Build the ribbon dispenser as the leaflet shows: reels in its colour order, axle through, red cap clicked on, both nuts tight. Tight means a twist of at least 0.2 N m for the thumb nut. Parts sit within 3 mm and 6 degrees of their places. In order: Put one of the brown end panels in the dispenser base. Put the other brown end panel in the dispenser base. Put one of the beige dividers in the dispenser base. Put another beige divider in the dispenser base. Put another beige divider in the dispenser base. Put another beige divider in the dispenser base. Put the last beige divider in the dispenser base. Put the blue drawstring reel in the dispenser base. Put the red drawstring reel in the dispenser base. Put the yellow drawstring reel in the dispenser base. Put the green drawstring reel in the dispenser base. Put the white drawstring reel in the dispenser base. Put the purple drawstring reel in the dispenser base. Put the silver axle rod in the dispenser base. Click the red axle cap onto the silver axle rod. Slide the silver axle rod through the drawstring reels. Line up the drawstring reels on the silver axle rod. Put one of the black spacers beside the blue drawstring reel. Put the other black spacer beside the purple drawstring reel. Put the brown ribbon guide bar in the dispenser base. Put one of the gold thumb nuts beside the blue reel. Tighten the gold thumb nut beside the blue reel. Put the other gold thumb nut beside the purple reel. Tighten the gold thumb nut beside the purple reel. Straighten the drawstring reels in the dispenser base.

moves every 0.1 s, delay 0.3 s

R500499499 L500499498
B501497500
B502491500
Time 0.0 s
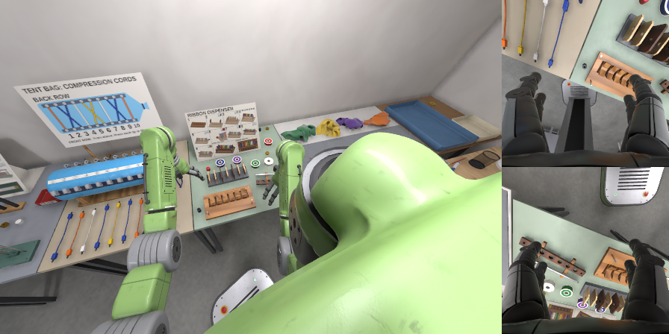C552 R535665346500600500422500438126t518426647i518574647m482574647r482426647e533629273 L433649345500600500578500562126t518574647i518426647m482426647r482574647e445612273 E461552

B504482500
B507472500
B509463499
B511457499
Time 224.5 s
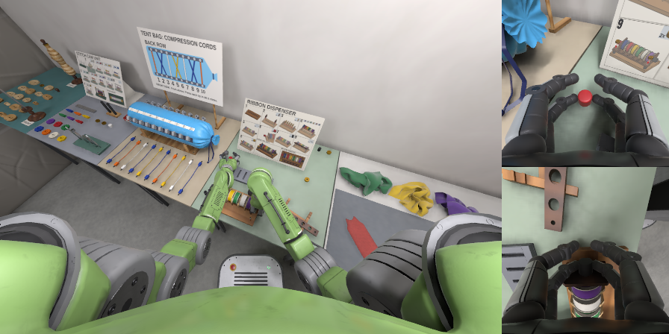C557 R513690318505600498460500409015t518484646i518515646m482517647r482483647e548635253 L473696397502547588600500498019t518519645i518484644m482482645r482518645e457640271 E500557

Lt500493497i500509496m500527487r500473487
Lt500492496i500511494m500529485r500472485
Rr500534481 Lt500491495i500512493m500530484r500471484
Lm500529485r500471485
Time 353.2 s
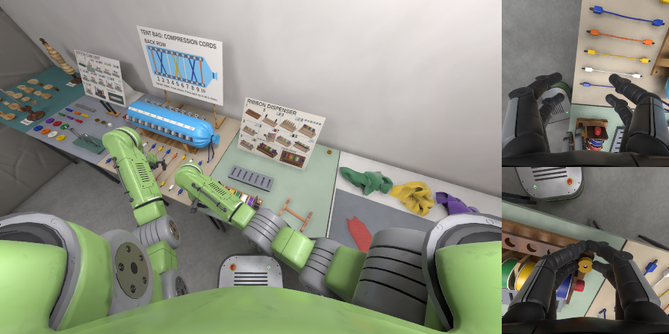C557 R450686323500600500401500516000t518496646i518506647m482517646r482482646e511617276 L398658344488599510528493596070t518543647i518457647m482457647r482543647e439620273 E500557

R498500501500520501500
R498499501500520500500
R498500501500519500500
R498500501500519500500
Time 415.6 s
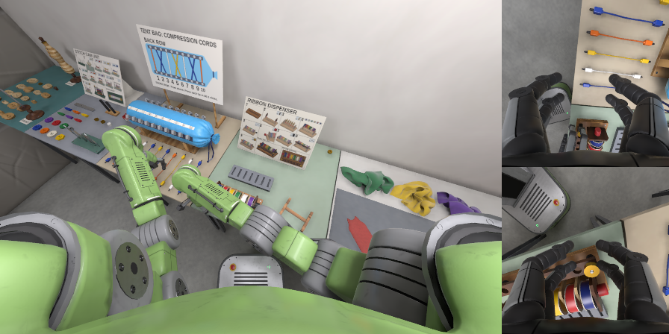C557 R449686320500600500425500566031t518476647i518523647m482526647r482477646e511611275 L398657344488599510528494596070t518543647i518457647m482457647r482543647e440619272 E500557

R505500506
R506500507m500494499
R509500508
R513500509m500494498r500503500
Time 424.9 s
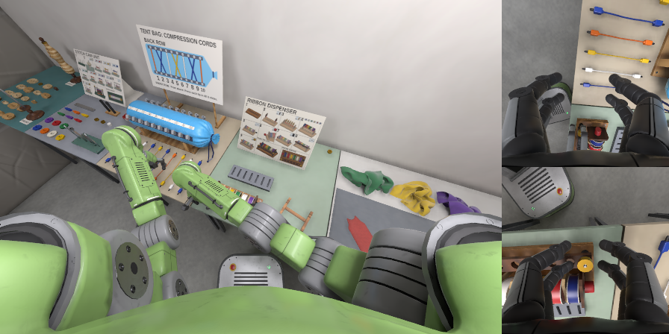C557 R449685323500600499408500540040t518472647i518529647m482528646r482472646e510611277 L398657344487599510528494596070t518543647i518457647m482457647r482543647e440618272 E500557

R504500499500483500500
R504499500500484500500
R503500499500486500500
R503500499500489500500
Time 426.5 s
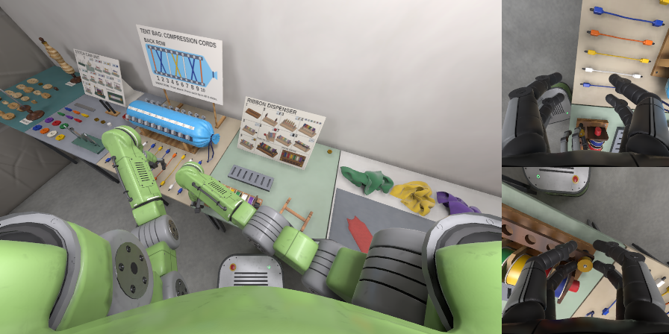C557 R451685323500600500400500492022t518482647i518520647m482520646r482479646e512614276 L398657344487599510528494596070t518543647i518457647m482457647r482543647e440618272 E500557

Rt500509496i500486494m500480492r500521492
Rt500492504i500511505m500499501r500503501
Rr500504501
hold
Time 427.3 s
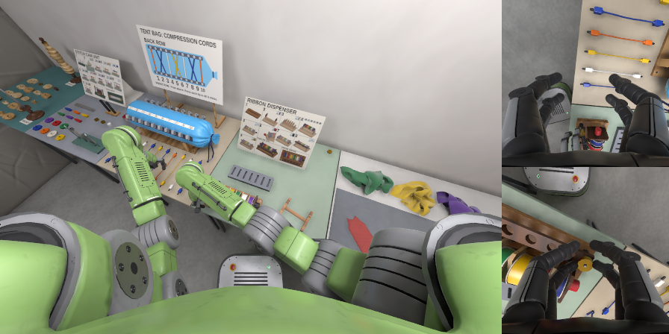C557 R451685323500600500400500492015t518484647i518515647m482518648r482481648e512614276 L398657344487599510528494596070t518543647i518457647m482457647r482543647e440619272 E500557

R499500499500510500500m500495498
R498500499500515500500r500509497
R498500499500518500500m500494498
R498499500500519500500r500510497
R497499500500519500500m500493498r500510497
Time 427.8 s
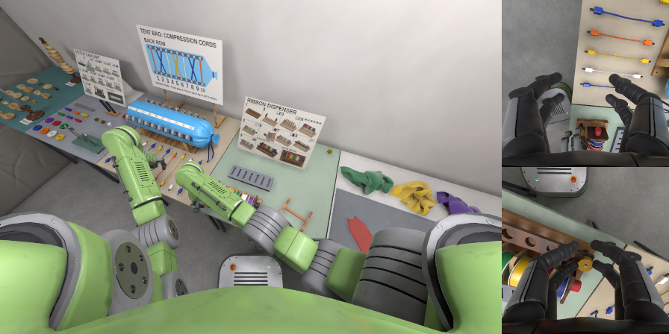C557 R451685323500600500400500502015t518484647i518516647m482518647r482481648e512613276 L398657344487599510528494596070t518543647i518457647m482457647r482543647e440618272 E500557

R497499499500520500500
R498499499500520501500m500492497r500511496
R498499499500520501500m500491497
R498499500500519500500r500512496
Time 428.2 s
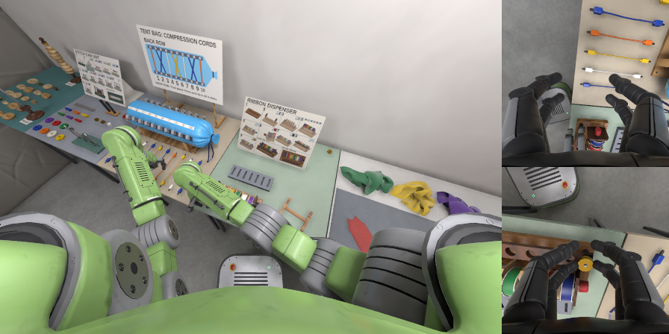C557 R449685323500600500405500530016t518484647i518516647m482519647r482481648e510611277 L398657344487599510528494596070t518543647i518457647m482457647r482543647e440618272 E500557

R497499501500519500500m500489497r500512496
R498499501500520500500
R498499502500520500500m500488496r500513495
R499500502500519500500m500488496r500514495
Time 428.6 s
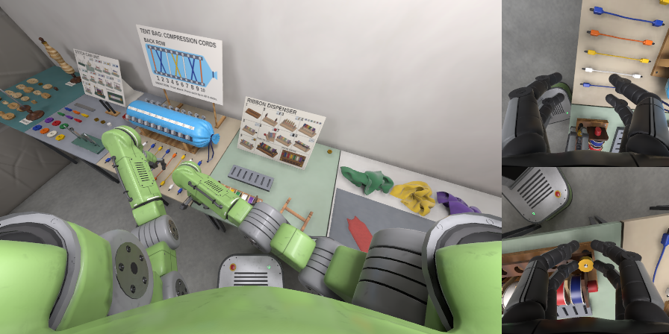C557 R448685323500600500417500556016t518484647i518516647m482520647r482481647e509609278 L398657344487599510528494596070t518543647i518457647m482457647r482543647e440618272 E500557

R499499502500519501500m500488496
R499499502500520501500m500488496r500514495
R499499501501520500500
R499499501501519500500m500487496r500515495
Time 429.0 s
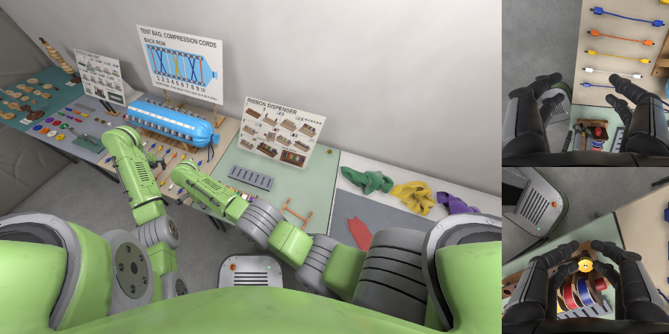C557 R447685324500600499437501578016t518484647i518516647m482518647r482482647e508608279 L398657344487599510528494596070t518543647i518457647m482457647r482543647e440618272 E500557

R500499501500519500500m500487495r500515494
R500499502500520500500m500486495
R500499502500520500500r500516494
R501499502500520500500m500485495
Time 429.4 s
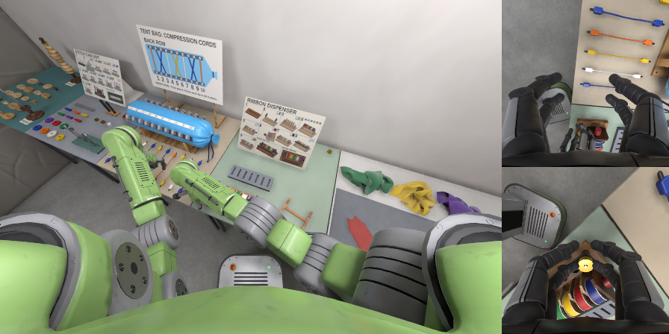C557 R447685325500600500463500593016t518484647i518516647m482518647r482482647e507606280 L398657344487599510528494596070t518543647i518457647m482457647r482543647e440618272 E500557

R501499502500520500500m500484494
R501499502500519500500r500517494
R501499502500517500500m500483494
R502499501500514500500
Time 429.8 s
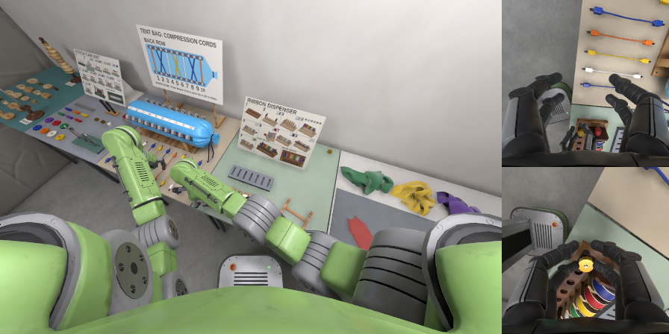C557 R446685327500600500491500600016t518484647i518516647m482519647r482482647e506604281 L398657344487599510528494596070t518543647i518457647m482457647r482543647e440618272 E500557

R503500500500508500500m500482493r500518493
hold
Rm500482493
Rm500481493r500518493
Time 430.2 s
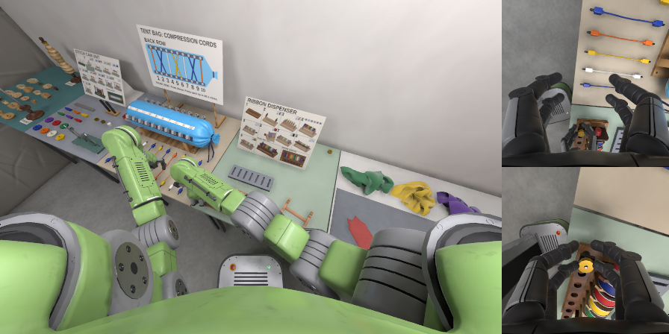C557 R446685328500600499514501599016t518484647i518516647m482519647r482483647e506603282 L398657344488599510528494596070t518543647i518457647m482457647r482543647e440618272 E500557

Rt500497500i500503500m500483493r500516493
Rt500492500i500508500m500489494r500509494
Rt500488500i500512500m500495495r500503495
Rm500497495r500501496
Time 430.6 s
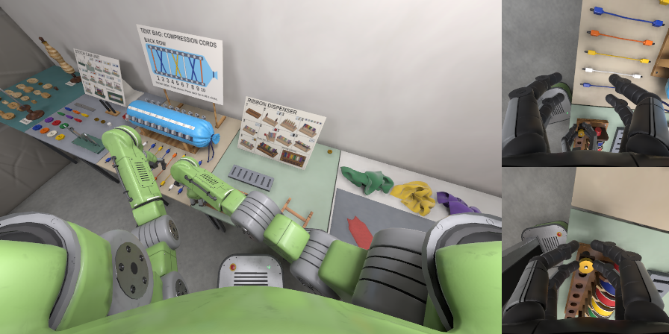C557 R446685328499600500515501599016t518484647i518516647m482518647r482483647e506603282 L398657344487599510528494596070t518543647i518457647m482457647r482543647e440618272 E500557

Rm500499496r500500497
Rm500500497r500499498
Rm500501499r500498500
Rm500502501r500496501
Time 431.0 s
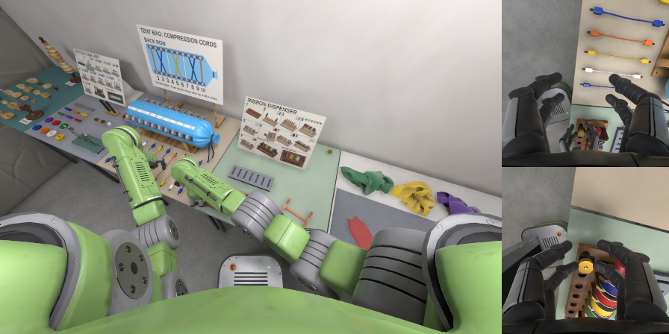C557 R446685328499600499515501599039t518472647i518527647m482520644r482480644e506603281 L398657344487599510528494596070t518543647i518457647m482457647r482543647e440618272 E500557

R501499499500499500500m500504502r500495502
R502499498500495500500m500505503r500494503e501505499
R502498497500490500500m500506503r500495503
R502498496501485500500
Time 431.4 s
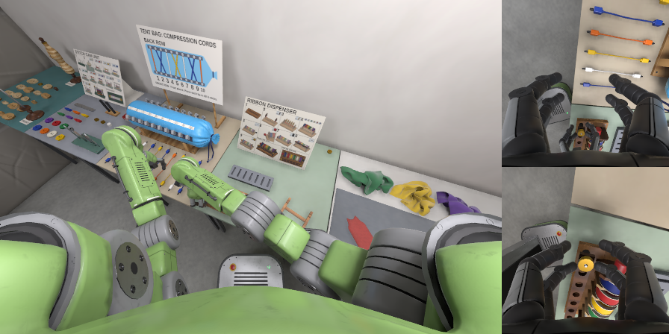C557 R446685328500600499514501599040t518472647i518528647m482522644r482477644e506603282 L398657344487599510528494596070t518543647i518457647m482457647r482543647e440619272 E500557

R501497497501482500500
R502499496500480500500r500499500
R501499496500480500500
R502499497500481500500
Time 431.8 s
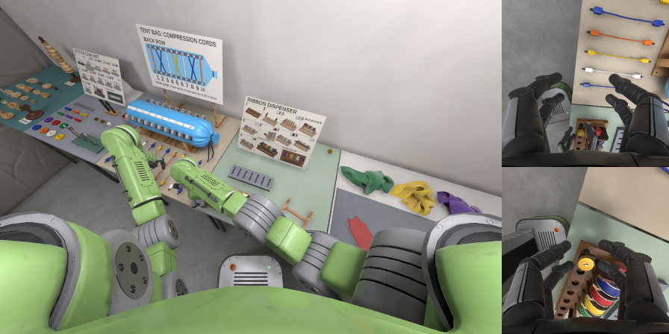C557 R447684327500600500494500600040t518472647i518528647m482528647r482472647e507604280 L398656344487599510528494596070t518543647i518457647m482457647r482543647e440618272 E500557

R502499497500481500500
R502499497500481500500
R502499496500480500500
R502499496500480500500
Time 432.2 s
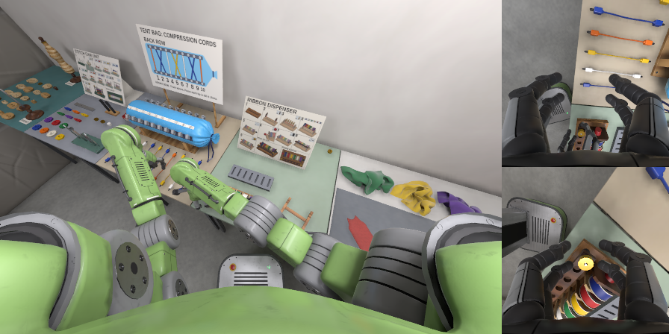C557 R447684326500600500465500594040t518472647i518528647m482528647r482471647e508606280 L398656344487599510528494596070t518543647i518457647m482457647r482543647e440618272 E500557

R503499496500481500500
R503499496500481500500
R503500497500481500500
R503500498500481500500
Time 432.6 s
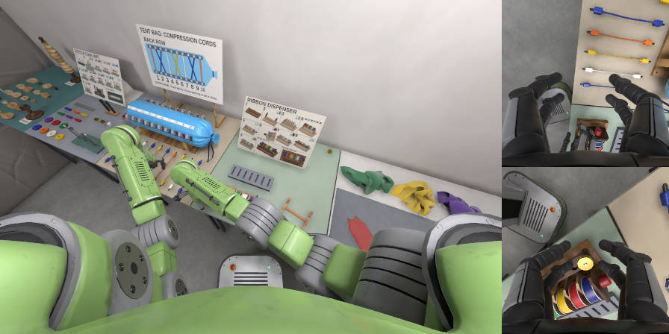C557 R448684325500600500439500579040t518472647i518528647m482528647r482471647e509607279 L398656344487599510528494596070t518543647i518457647m482457647r482543647e440618272 E500557

R503499498500481500500
R503499498500481500500
R503500497500480500500
R504500497500480500500
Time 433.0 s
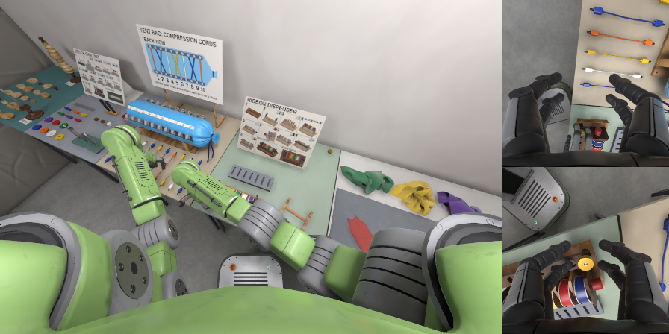C557 R449684324500600500419500558040t518472647i518528647m482528647r482471647e510609278 L398656344487599510528494596070t518543647i518457647m482457647r482543647e440618272 E500557

R504500498500481501500
R503500498500481501500
R503500498500481500500
R504500498500481500500
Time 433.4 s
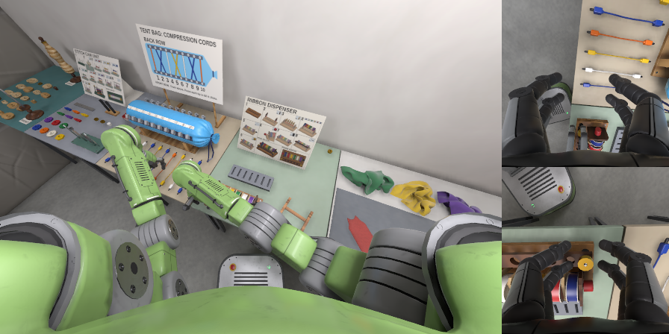C557 R450684323500600500405500532040t518472647i518528647m482528647r482471647e511610277 L398656344487599510528494596070t518543647i518457647m482457647r482543647e440618272 E500557

R504500499500481500500
R503500499500484500500
R502500499500488500500
R502500499500493500500
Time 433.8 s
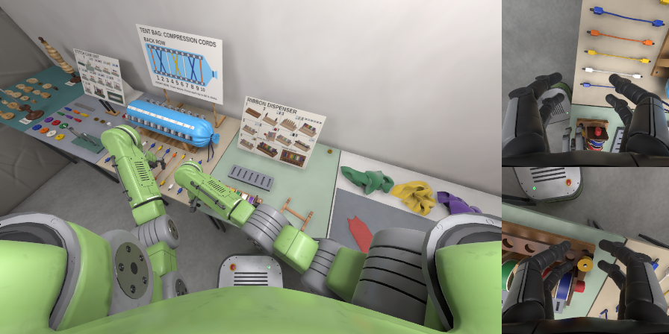C557 R451684323500600499400500507040t518472647i518528647m482528647r482471647e512611276 L398656344487599510528494596070t518543647i518457647m482457647r482543647e440618272 E500557

hold
hold
Rt500504500i500497500m500497500r500503500
Rt500509500i500491500m500491500r500509500
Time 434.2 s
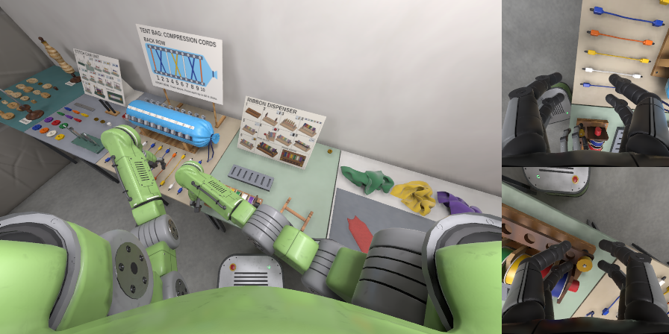C557 R451684323500600499400500492040t518472647i518528647m482528647r482471647e512612276 L398656344487599510528494596070t518543647i518457647m482457647r482543647e440618272 E500557

Rt500507500i500494500m500494500r500507500
Rt500506498i500491498m500492498r500509498
Rt500503500i500498500m500498500r500502500
Rt500502500i500497500m500498500r500503500
Rt500505499i500492498m500492498r500509498
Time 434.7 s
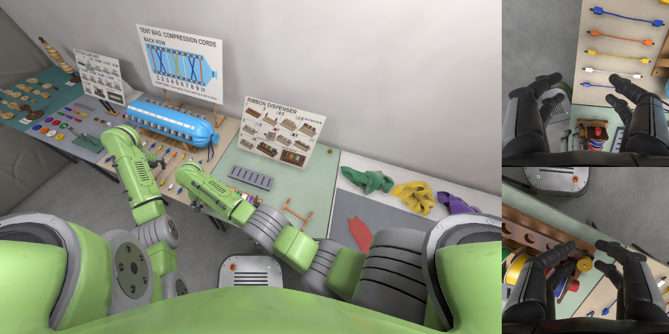C557 R451684323500600499400500492025t518480647i518521647m482521647r482478647e512612276 L398656344487599510528494596070t518543647i518457647m482457647r482543647e440618272 E500557

Rt500511495i500483493m500483493r500518493
Rt500514494i500479491m500478491r500523490
Ri500485493
R501499499t500505498i500493497
R501499499501500500500t500503499i500496498m500481492r500521491
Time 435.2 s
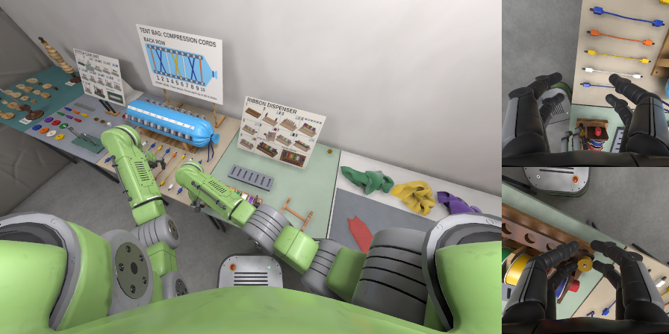C557 R451685323500600499400500492004t518489644i518509643m482518646r482481646e512612276 L398656344487599510528494596070t518543647i518457647m482457647r482543647e440618272 E500557

R501499499501501500500t500502499i500497499m500482493r500520492
R500499499500505500500i500498499m500483493r500519492
R500499499500510500500t500501500i500499500m500484494r500518493
R499499499500515500500m500485494r500517494
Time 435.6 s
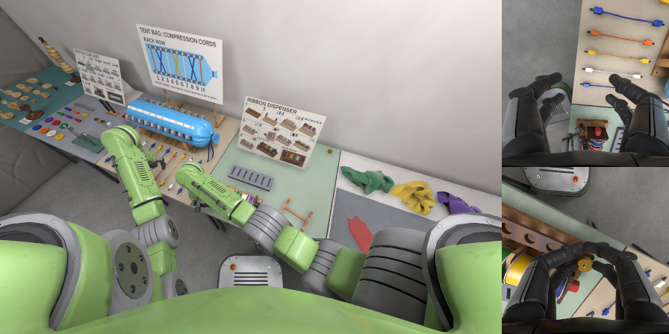C557 R451685323500600500400500492000t518492642i518504641m482517646r482481646e512612276 L398656344487599510528494596070t518543647i518457647m482457647r482543647e440618272 E500557

R499499499500518500500i500499500
R498499499500520500500t500501500i500499500r500516494
R498499498500520500500t500500499i500501500m500486495r500515495
R498499498500520500500t500499500i500501500m500488496r500513495
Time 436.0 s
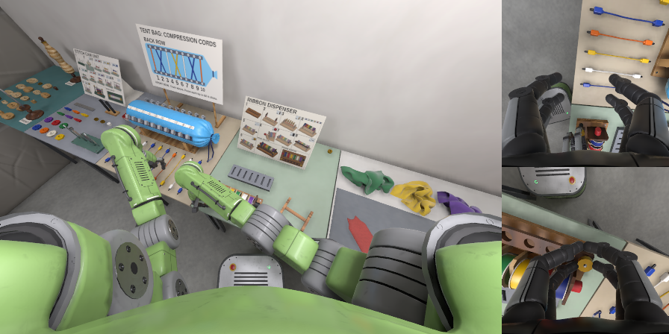C557 R451685323500600500400500505000t518491643i518505641m482518646r482481646e512611276 L398656344487599510528494596070t518543647i518457647m482457647r482543647e440618272 E500557

R498499498500520501500i500502500m500489496
R498499499500520501500t500501500i500499500m500487495r500515495
R498499501500520500500t500503499i500496498m500484493r500517493
R499499501500520500500i500495498m500483493r500518493
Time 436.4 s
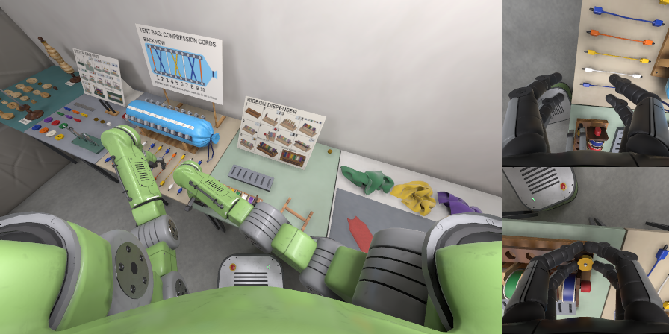C557 R449685323500600500407500537000t518490643i518506642m482518646r482481646e510609277 L398656343487599510528494596070t518543647i518457647m482457647r482543647e440618272 E500557

R499499501500520500500i500497498r500517493
R499499501500520500500t500501499i500498499m500484494
R500499501500520500500i500499500m500485495r500515494
R500499500500520500500t500500499
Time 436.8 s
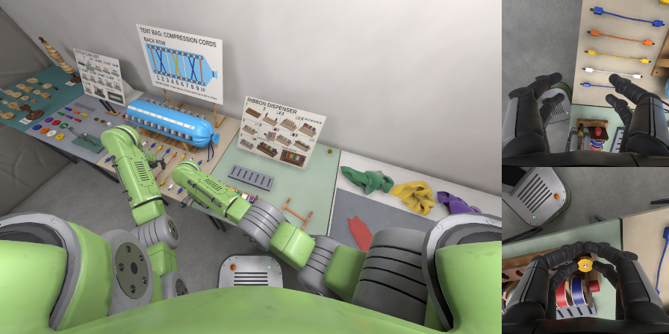C557 R448685324500600500422500563000t518491643i518505641m482518645r482482646e509608278 L398656344487599510528494596070t518543647i518457647m482457647r482543647e440618272 E500557

R498499499500519501500t500501500m500484494r500516494
R497499500500520501500t500502499i500497498m500483493r500517493
R497498500500520500500t500504499i500495498m500481493r500518493
R497498500500520500500t500503499i500496498m500482493
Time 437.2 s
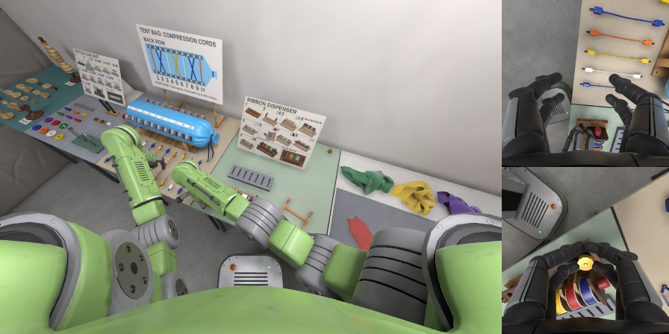C557 R448685325500600499443501582000t518491642i518505641m482518646r482483645e508606279 L398656344487599510528494596070t518543647i518457647m482457647r482543647e440618272 E500557

R496499500500520501500r500517493
R496499500501520501500t500502500i500498499m500483494r500516494
R499499501501520500500t500501499i500499499m500484494r500516494
R500499501500520500500t500500499i500499500m500485495r500515495
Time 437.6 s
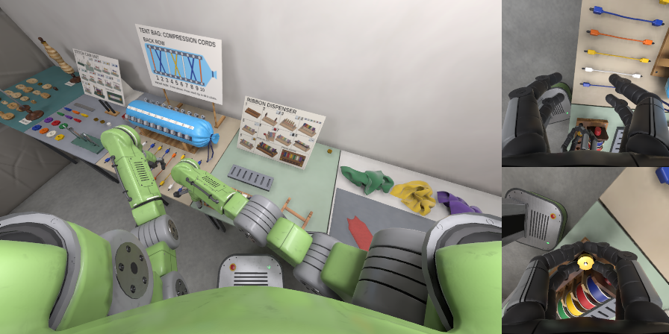C557 R447685326500600499469501595000t518492643i518504641m482518646r482482645e506604280 L397656343487599510528494596070t518543647i518457647m482457647r482543647e439618272 E500557

R500499501500519501500t500499500i500501500m500486495r500513495
R500499501500517501500
R499499501500513501500t500502500i500497499m500482493r500517494
R498498500500508501500t500504498i500495498m500481492r500517493
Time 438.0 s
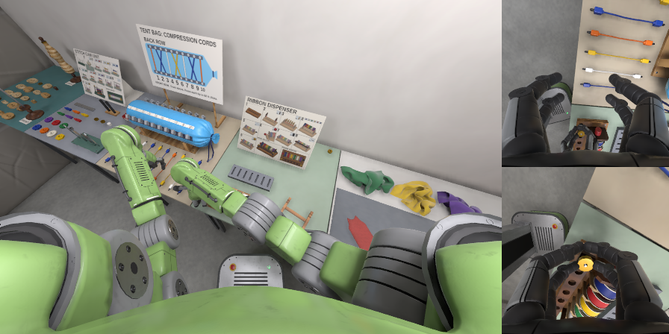C557 R447685327500600500498500600000t518491642i518505641m482519646r482482646e506603281 L398656344487599510528494596070t518543647i518457647m482457647r482543647e440618272 E500557

Re500514499
Rt500502499i500498499m500483493r500516494e500514499
Rt500501500i500499500m500485494r500515495e500512500
Rr500514495
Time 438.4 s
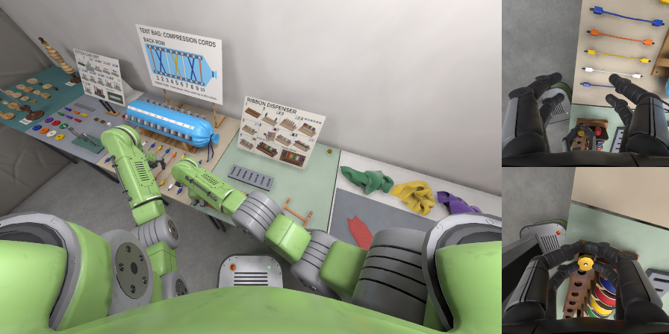C557 R447685328500600500515500599000t518492642i518504641m482518646r482483645e506603282 L397656344487599510528494596070t518543647i518457647m482457647r482543647e439618272 E500557

Rt500501500
Ri500499499
Rt500496501i500505501m500491496r500508497
Rt500487503i500515504m500502500r500497500
Rt500482503i500522505m500510501r500490501
Rt500485502i500519504m500511501r500489501
Rt500491501m500510501r500490501e500511500
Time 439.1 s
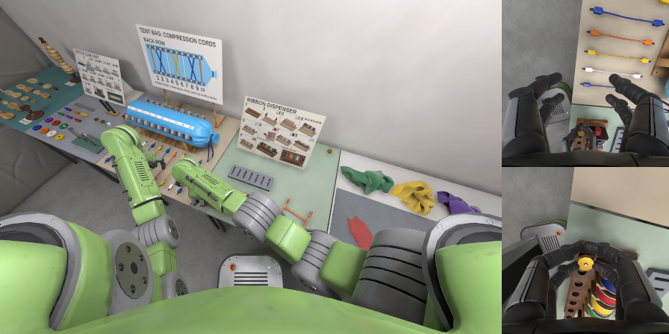C557 R447685328500600500515500599001t518489643i518507642m482518646r482483645e506603281 L397656344487599510528494596070t518543647i518457647m482457647r482543647e439618272 E500557

Rm500504500r500495500
Rr500499500e500512499
R502499499500499500500
R502498498500495500500
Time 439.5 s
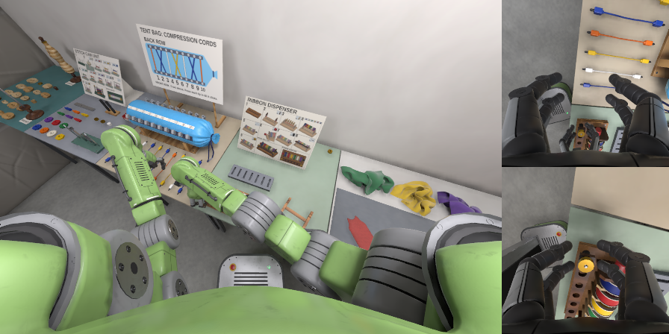C557 R447685328499600500515500599038t518473646i518526646m482528647r482473646e506603281 L398656344488599510528494596070t518543647i518457647m482457647r482543647e440618272 E500557

R501497497500490500500
R501498496500485500500
R501499497500482500500
R501499497500481500500
